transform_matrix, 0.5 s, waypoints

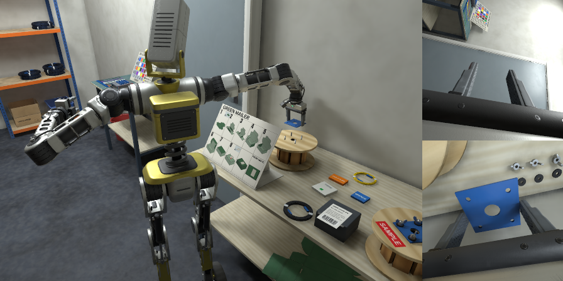R 189 -746 934, 5 -14 -99, 95 31 0, 88. L 419 393 1129, 91 -41 0, 0 0 100, 50. Base. Camera -1119 223 1620, 84 -29 -46, -34 -94 -2
right matrix: -0.306 0.951 0.045 0.189 0.941 0.309 -0.137 -0.746 -0.145 0.001 -0.989 0.934; gripper: 0.088
left matrix: 0.406 0.001 0.914 0.419 0.914 -0.002 -0.406 0.393 0.001 1.000 -0.002 1.129; gripper: 0.050
base: 0.000 0.000 0.000

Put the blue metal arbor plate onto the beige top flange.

right matrix: -0.325 0.945 0.050 0.156 0.935 0.328 -0.131 -0.710 -0.140 0.004 -0.990 0.978; gripper: 0.078
left matrix: 0.406 0.002 0.914 0.418 0.914 -0.001 -0.406 0.394 0.000 1.000 -0.002 1.128
